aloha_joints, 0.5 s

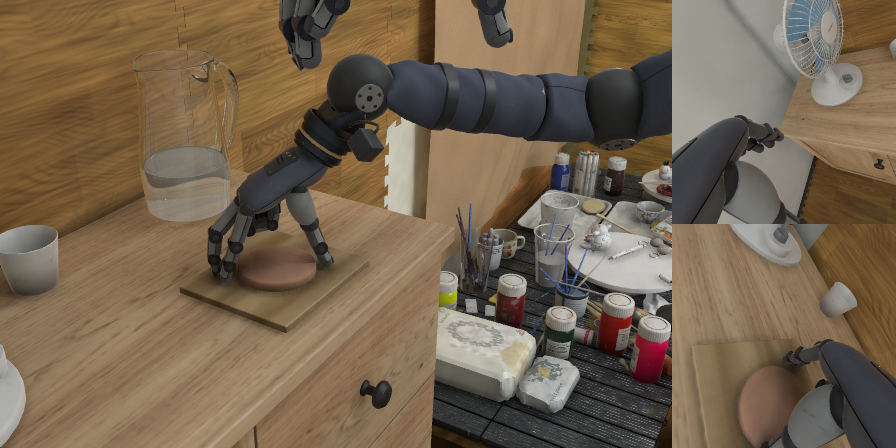R joints 40 47 -23 73 50 -64 3, 645 -446 22, 0 0 -100, 100 0 0, 96, tips 15 -12 123, 24 106 124, 6 111 125, -10 42 64, -22 39 59. L joints 114 -4 -84 60 -105 89 -116, 602 -103 361, 0 0 -100, -100 0 0, 96, tips 15 12 123, 21 -106 124, 4 -106 125, -13 -107 122, -28 -104 102. Torso joints 555. Camera 732 335 468, -18 -87 -45, -98 21 -1
[1.989, -0.070, -1.470, 1.052, -1.826, 1.558, -2.029, 1.00, 0.015, 0.012, 0.123, 0.021, -0.106, 0.124, 0.004, -0.106, 0.125, -0.013, -0.107, 0.122, -0.028, -0.104, 0.102, 0.696, 0.812, -0.406, 1.271, 0.864, -1.123, 0.048, 1.00, 0.015, -0.012, 0.123, 0.024, 0.106, 0.124, 0.006, 0.111, 0.125, -0.010, 0.042, 0.064, -0.022, 0.039, 0.059, 0.555]

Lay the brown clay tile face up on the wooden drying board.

[1.989, -0.070, -1.470, 1.052, -1.826, 1.558, -2.029, 1.00, 0.015, 0.012, 0.123, 0.021, -0.106, 0.124, 0.004, -0.106, 0.125, -0.013, -0.107, 0.122, -0.028, -0.104, 0.102, 0.704, 0.817, -0.404, 1.281, 0.866, -1.139, 0.053, 1.00, 0.015, -0.012, 0.123, 0.024, 0.105, 0.124, 0.006, 0.105, 0.125, -0.010, 0.041, 0.065, -0.021, 0.040, 0.059, 0.555]
